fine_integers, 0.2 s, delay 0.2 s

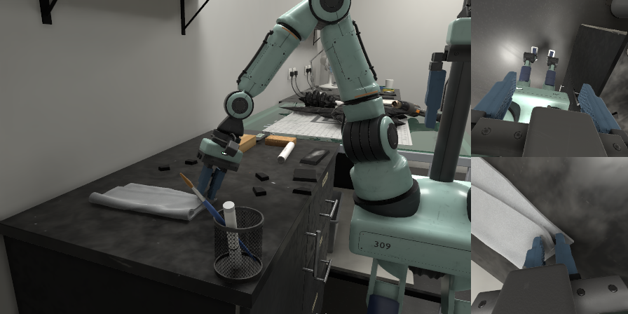R 123 -524 27, 27 -26 -93, -66 66 -37, 20. L 295 -36 271, 0 0 -100, 0 -100 0, 94. Camera 829 -145 355, -88 -38 -29, -39 92 1
12300,-52367,2666,-11284,27218,-5280,1956,29509,-3634,27094,-31412,13,2,9400

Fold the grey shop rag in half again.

12170,-52238,4823,-11295,27219,-5256,1956,29512,-3632,27096,-31415,12,1,9400
